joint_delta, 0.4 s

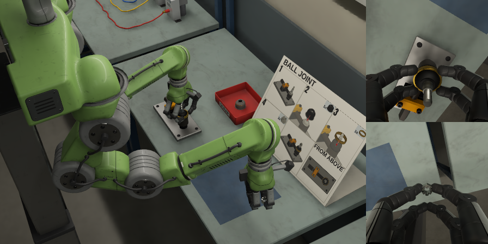R joints 20 -36 93 56 120 148 -156, 416 -320 160, 0 0 -100, -26 -97 0, 11, tips 19 -13 146, 18 14 146, -18 5 145, -18 -5 145. L joints 1 -34 73 66 49 -133 72, 426 205 68, 0 0 -100, -91 -42 0, 28, tips 19 22 130, 18 -21 130, -18 -21 130, -18 22 130. Torso joints 797. Base. Camera -70 -1061 1260, 27 69 -67, 90 -43 -8

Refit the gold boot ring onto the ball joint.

R500499500500500500500489t500515493i499476488m500478488r500520488 L500503494499495506496485t500493497i500514494m500514493r500483492 B500500500
